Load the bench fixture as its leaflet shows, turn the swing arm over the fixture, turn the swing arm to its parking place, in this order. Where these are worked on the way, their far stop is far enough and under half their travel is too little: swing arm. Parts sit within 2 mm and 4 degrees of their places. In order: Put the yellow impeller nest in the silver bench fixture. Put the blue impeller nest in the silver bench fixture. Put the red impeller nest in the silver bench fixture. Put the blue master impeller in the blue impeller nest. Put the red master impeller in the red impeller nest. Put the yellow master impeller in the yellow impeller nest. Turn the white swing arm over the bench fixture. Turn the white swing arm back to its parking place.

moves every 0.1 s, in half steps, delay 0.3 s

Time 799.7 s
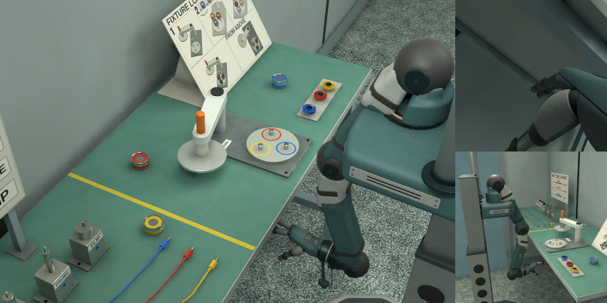C541 R533847542423554533455416531096t515488623i521606624m504606625e567757530

hold
B495500500
B482500500
B466500500
B454500500
B452500500
B458500500
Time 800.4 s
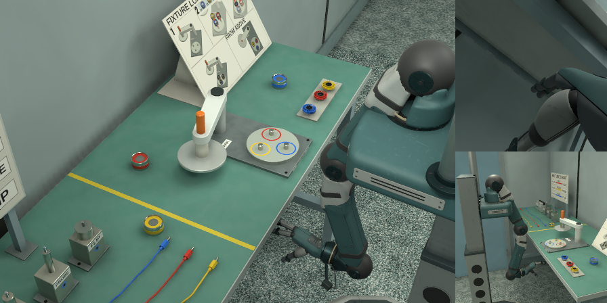C541 R536847540423554533455417532096t515488623i521606624m504606625e569757528

B472500500
hold
hold
hold
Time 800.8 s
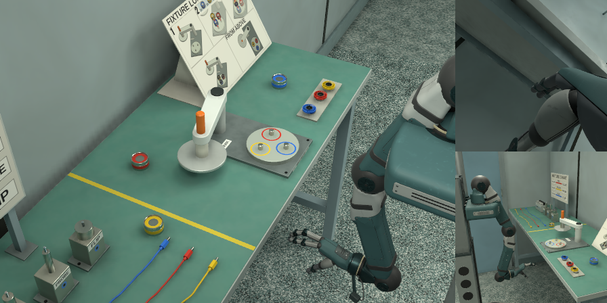C541 R553846530423554533455416531096t515488623i521606624m504606625e586757518

hold
hold
hold
hold
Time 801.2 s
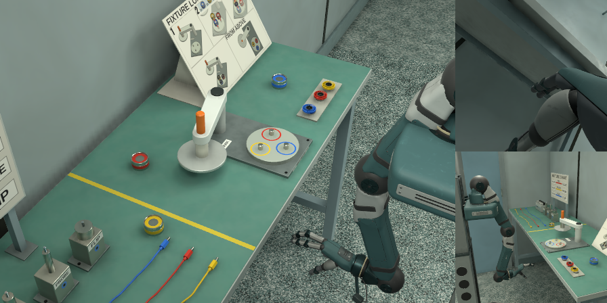C541 R554847529423554533455416531096t515488623i521606624m504606625e588757517

hold
R493508487495494488500t500502501i500498501m500498500
R485516472491486478500t500511501i500488501m500488500
R484514453491480478500
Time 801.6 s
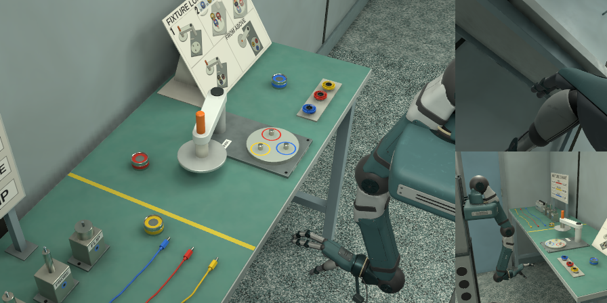C541 R554847529423554533455416531096t515488623i521606624m504606625e588757517

R487506437492474480500t500513500i500488500m500488500
R486498427494470481500t500512500i500489500m500488500
R484490422497466485500t500502500i500499500m500499500
R483482419497466487500t500511500i500493500m500495500
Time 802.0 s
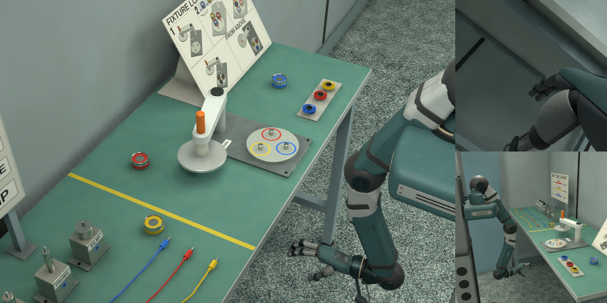C541 R552850522428566522441425530081t515498624i521594626m504595625e581754516

R485474416498464490500t500505500i500496500m500495500
R486466414500464491500i500496500m500495500
R489456413500464491500t500504500i500497500
R490442414501466494500t501517498i500489499m500495499
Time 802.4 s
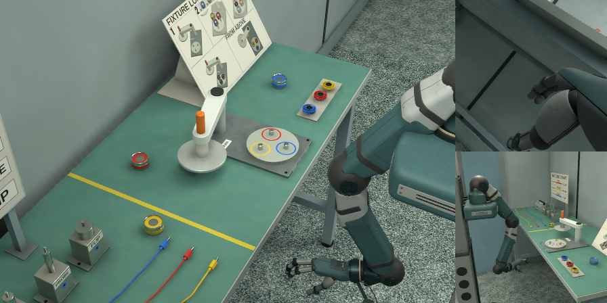C541 R549847505433574503427433515063t515509624i521586626m504588625e570748508

R489430416501468494500t500505500i500497500m500497500
R489418425502472492500t500495500i500503500m500499500
R488410435502476492500
R488402449501482494500
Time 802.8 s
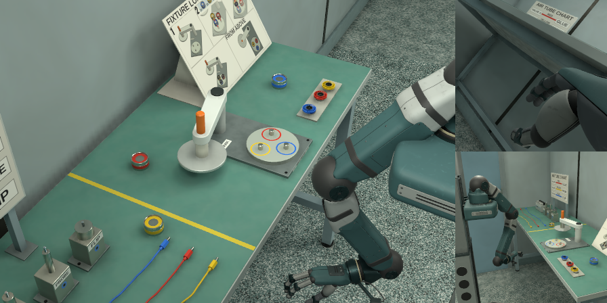C541 R547837487439578488422438496045t516520624i521577625m504582625e559738495

R487396464503488495500m500501500
R488390480504494493500
R488388492505498491500
R487390504504502488500
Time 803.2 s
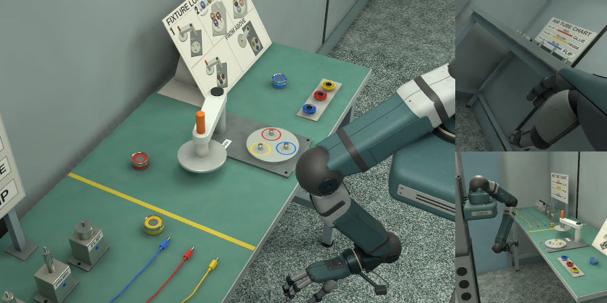C541 R545818475446582481420443482056t515511624i521583625m504582625e548720481

R479392514506506485500
R461402518507508481500
R444414516508508480500
R422432511509508478500
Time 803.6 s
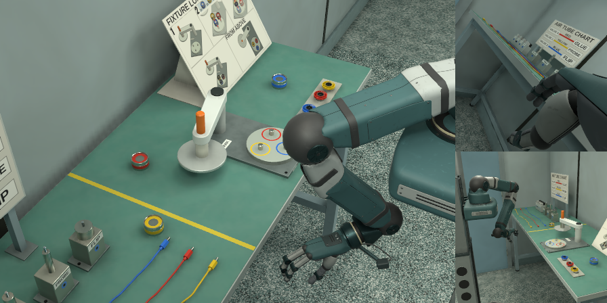C541 R543794474454587484415451480057t515511624i521583625m504583625e540695477

R405448509508506480500
R394456513506508483500
R393460519504510484500
R398462528503510486500
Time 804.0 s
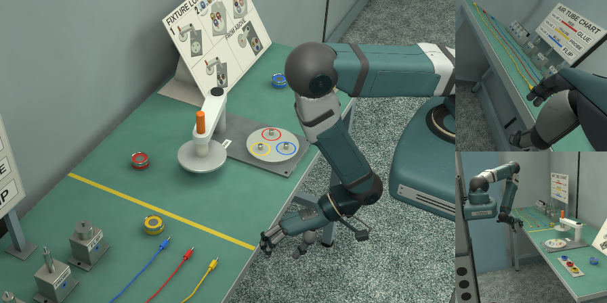C541 R529778477467594492408466482057t515511624i521583625m504583625e539660483

R400464536504512488500
R404466543502512488500
R405470548502512488500
R404476552502512488500
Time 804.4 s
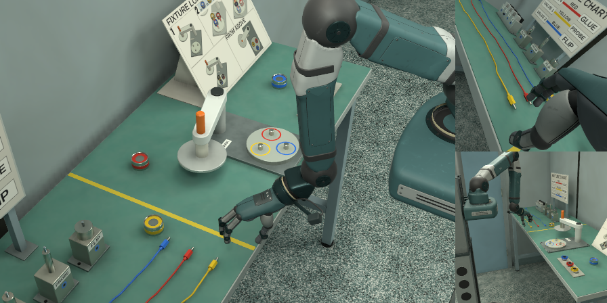C541 R507770482477597496403477488057t515511624i521583625m504583625e546639490

R401486552502512488500
R403498549502510488500
R403508544502508488500
R406522535500506487500
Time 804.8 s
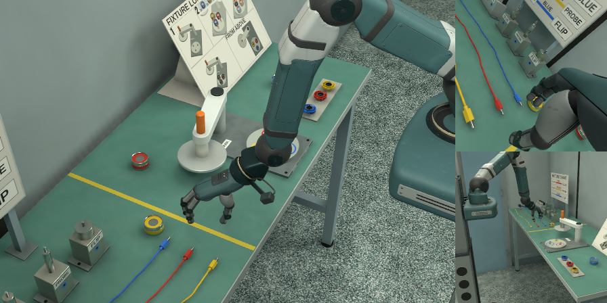C541 R487765491486599499401486497057t515511624i521583625m504583625e549632497

R413532525499504488500
R435536516500502491500
R460532508
R483518502500500500500
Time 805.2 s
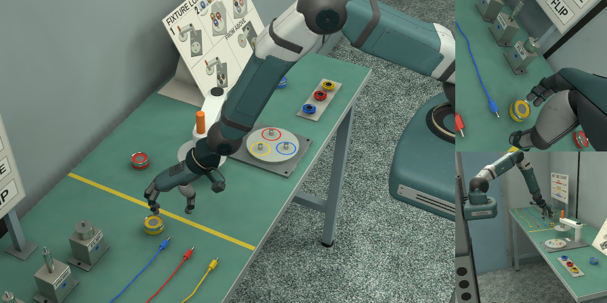C541 R467768499497600500400497502057t515511624i521583625m504583625e545640502

R496506500
hold
hold
R492512503
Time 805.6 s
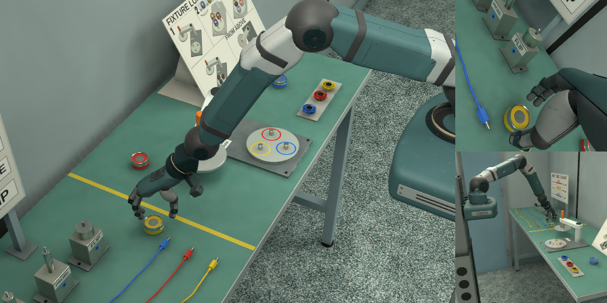C541 R459773501500600500400500503057t515511624i521583625m504583625e541649503

R486524506
R487532504
R492534503
R497530501
R500524500
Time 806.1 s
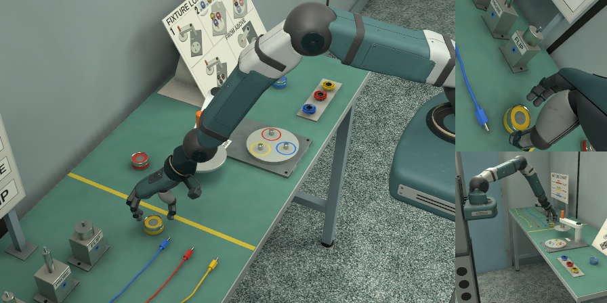C541 R458776501500600500400500503057t515511624i521583625m504583625e540653503

R500512500
R500504500
R500500500
hold
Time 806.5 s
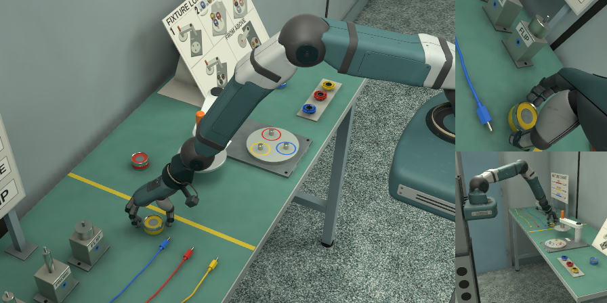C541 R457782502500600500400500503057t515511624i521583625m504583625e538659503

Rt500506500i500495500m500495500
hold
Ri500495500m500495500
Rt500504500i500495500m500495500
Rt500504500i500495500m500495500
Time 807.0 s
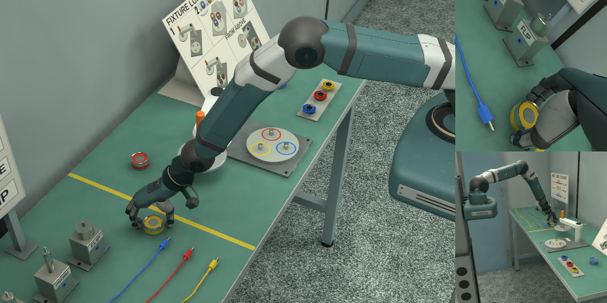C541 R457783502500600500400500503050t515515624i521580625m504580625e538659503

Ri500495500m500495500
Rt500499500i500499500m500499500
Rt500506499i500496499m500498499
Rt501514498i500492499m500496499
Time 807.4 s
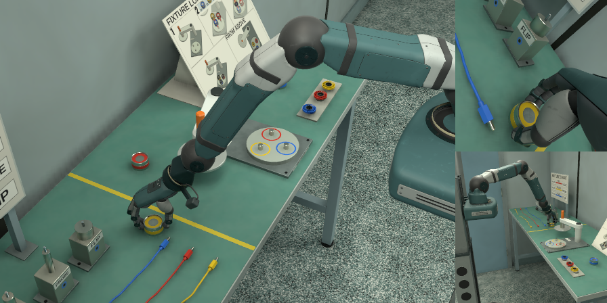C541 R457783502500600500400500503041t515518624i521574625m504574625e538659503

Rt501519496i500488497m500494498
hold
Rt501519496i499487497m500493498
hold
R500496500
R502492501
R502478501
R502462501
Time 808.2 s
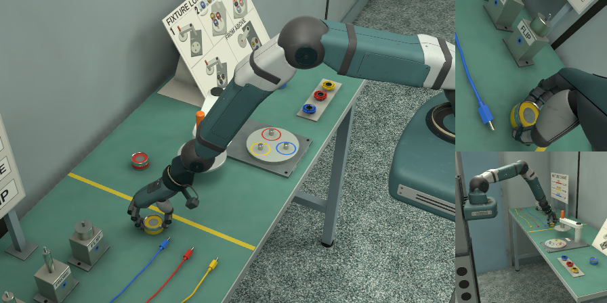C541 R457783502500600500400500503040t515519624i521573625m504574625e538659503

R502448501
R502444501
R502464501
hold
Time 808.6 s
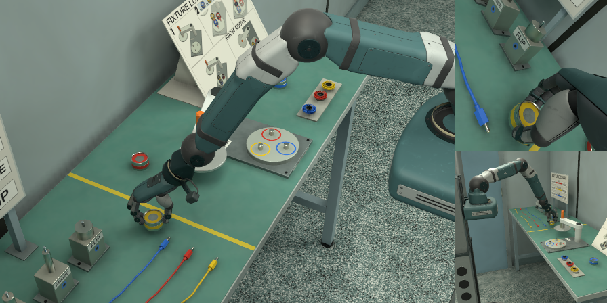C541 R457777502500600500400500503040t515519624i521573625m504574625e539655503

R500498500
hold
hold
hold
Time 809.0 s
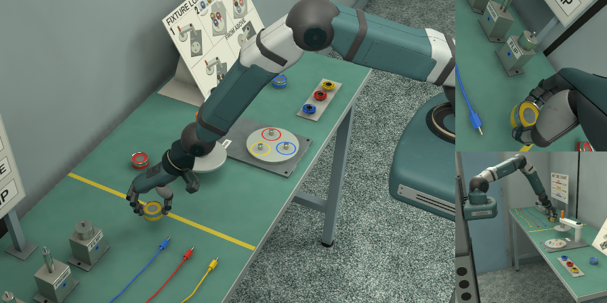C541 R457771502500600500400500503040t515519624i521573625m504574625e541649503

R507482504
R520462506500502500500
R543450513
R568452521500504500500
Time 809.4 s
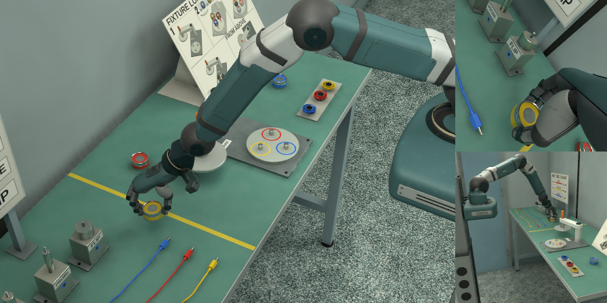C541 R457770502500600500400500503040t515519624i521573625m504574625e541649503

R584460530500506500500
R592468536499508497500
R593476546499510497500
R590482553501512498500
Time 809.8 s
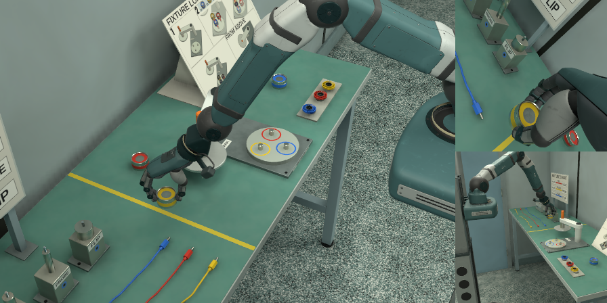C541 R470760506499600500400499506040t515519624i521573625m504574625e548634505

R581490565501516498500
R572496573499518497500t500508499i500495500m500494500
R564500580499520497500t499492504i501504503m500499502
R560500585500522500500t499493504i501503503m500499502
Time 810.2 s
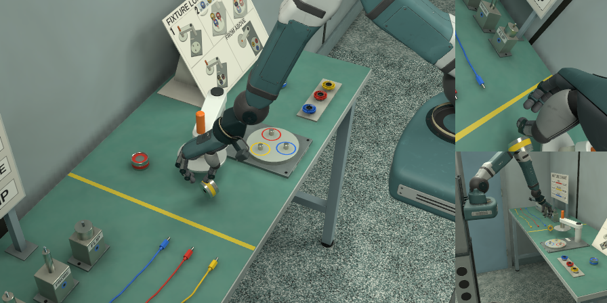C541 R487756515499600500401499513016t516534621i521562623m504568623e555626508

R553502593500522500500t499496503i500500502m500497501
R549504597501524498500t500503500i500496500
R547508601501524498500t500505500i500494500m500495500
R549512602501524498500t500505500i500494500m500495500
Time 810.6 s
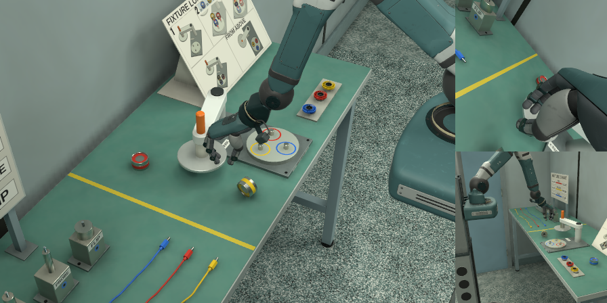C541 R502755534499600500405499531019t515531624i521563626m504565625e561621519

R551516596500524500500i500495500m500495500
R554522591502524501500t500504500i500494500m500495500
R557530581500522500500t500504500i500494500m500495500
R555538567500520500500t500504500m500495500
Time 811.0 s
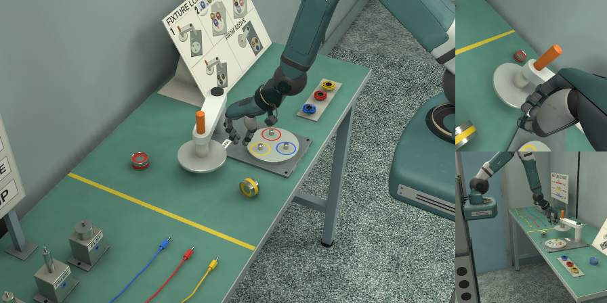C541 R512758554500600499412500547006t515536624i521556626m504559625e565622530

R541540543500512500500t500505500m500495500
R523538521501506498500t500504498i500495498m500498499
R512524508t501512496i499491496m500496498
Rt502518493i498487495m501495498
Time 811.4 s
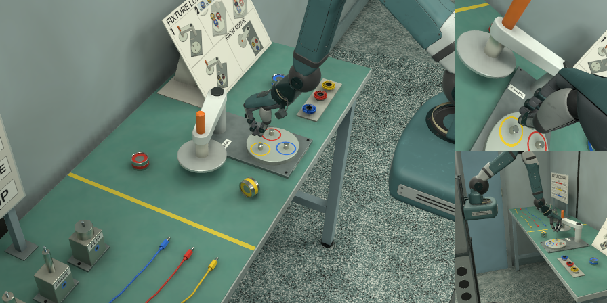C541 R521764566500600499419500559000t515540625i521552626m504554625e566626538

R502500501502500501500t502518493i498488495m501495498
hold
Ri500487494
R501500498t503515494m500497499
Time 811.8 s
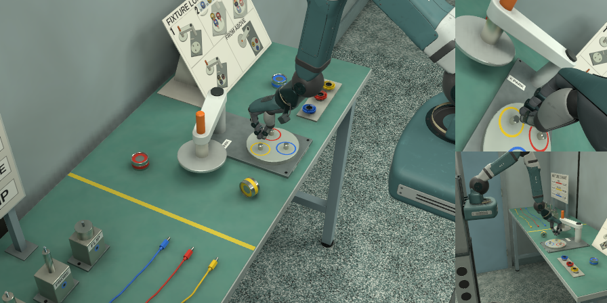C541 R523768568500600500420500560000t514544624i520551626m504550624e565630542

R501496480500496500500t502499501i501503501m499511503
R500490457500492500500t501468504i501532504m499530505
R499482432500486500500t500454502i500547501m499550502
R499478414500482500500t500450497i499544497m500540499
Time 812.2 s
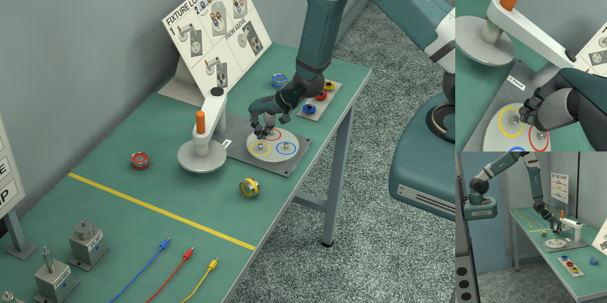C541 R523768567500600500420500559000t514544623i522550625m505550625e565630542

R500476403500478500500i499528494
R501480397498476499500m500512497
R498494395498476499500
R497512397498474499500t500498500m500504499
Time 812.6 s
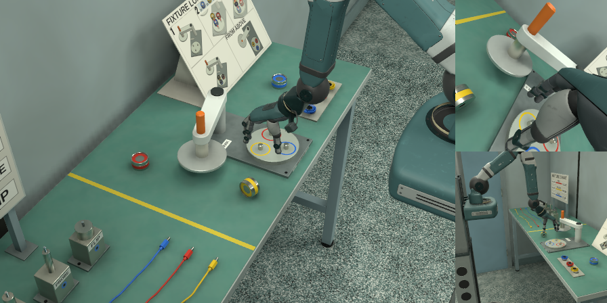C541 R523764552500600500413499550084t515497625i522596627m504598628e564626535

R497530406500476500500
R499542419498480499500
R500542444498486499500
R499538468499492502500
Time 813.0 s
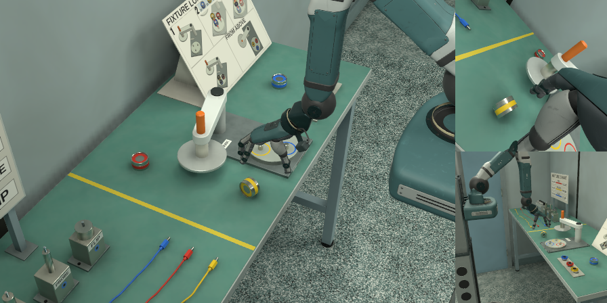C541 R524764531500600501406500533096t515487623i521601626m504606625e561623524

R498536486
R501532494
R504518500500502500500
R508504506
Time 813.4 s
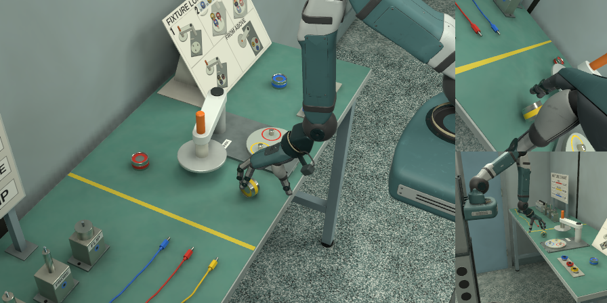C541 R523773522500600500403500525096t515488623i521601626m504606625e552631518

R511496510500504500500
R511492513500504500500
R511490513500504500500
R513490514500504500500
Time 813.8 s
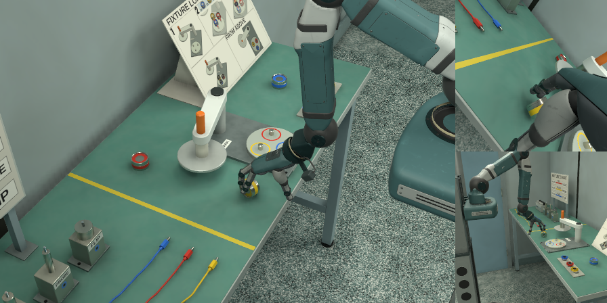C541 R525776522500600500403500526096t515488623i521601626m504606625e550636519

R513492514500506500500
R513494514
R513496514500504500500
R511494513500504500500
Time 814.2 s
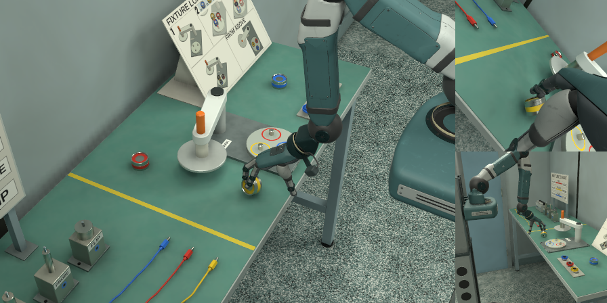C541 R527774525500600500404500529096t515488623i521601626m504606625e551634521

R509482509500504500500
R501472507
R490478515500504500500
R477492527500506500500
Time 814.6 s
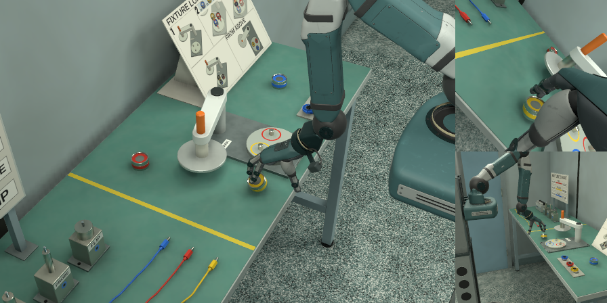C541 R530773527500600500405500532096t515488623i521601626m504606625e553633523

R467506537500506500500
R467516542501506498500
R472516537501506498500
R477512531500506500500
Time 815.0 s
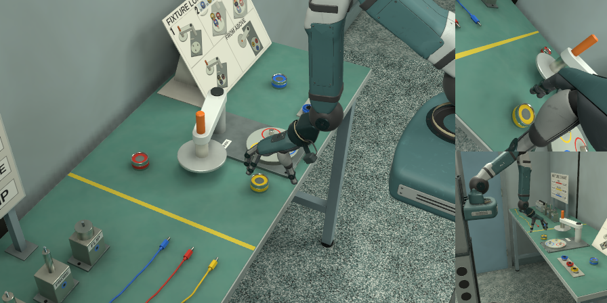C541 R527770531500600500406500535096t515488623i521601626m504606625e556629524

R486508518
hold
hold
R502498501
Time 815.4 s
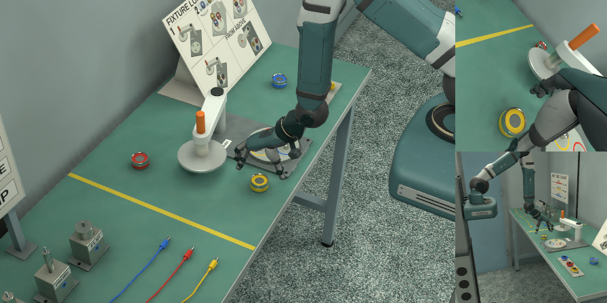C541 R521773538500600500408500539096t515488623i521601626m504606625e555632528

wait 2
R502522496t500511501i500491500m500488500
R505542496
R502546496t500514501i500491500m500489500
R501538498t500512500i500492499m500488500
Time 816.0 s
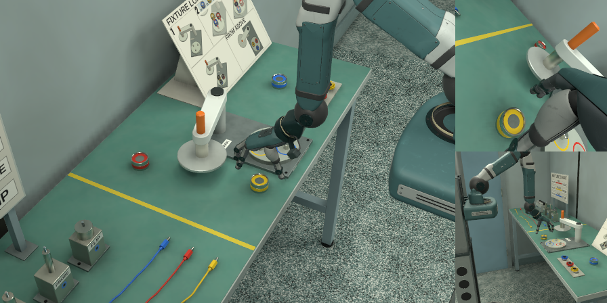C541 R521773538500600500408500539096t515488623i521601626m504606625e554634528

R500522500t500508500i500495500m500493500
Rt500509500i500495500m500497500
Rt500504500i500497500m500496500
Ri500497500
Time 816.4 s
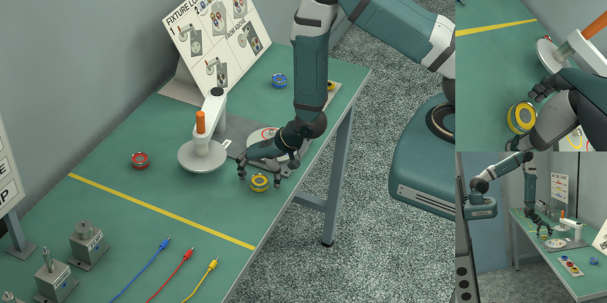C541 R521781538500600500408500539073t515503625i521590626m504592626e550640530

Rt500508500i500495500
Rt500500499i500499500
Rt500503500i500496500m500495500
Rt500503500i500496500m500495500
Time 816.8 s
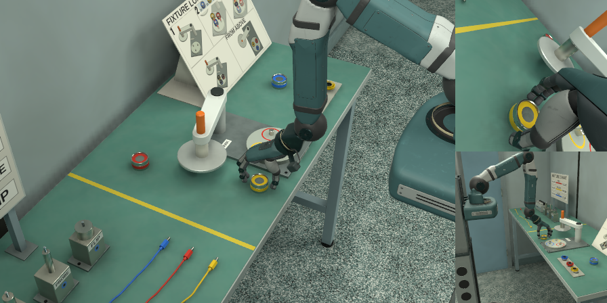C541 R521782538500600500408500539059t515511624i521584626m504584626e550641530

Rm500495500
Rt500504500i500495500m500494500
Rt500504500i500495500m500494500
Ri500494500m500494500
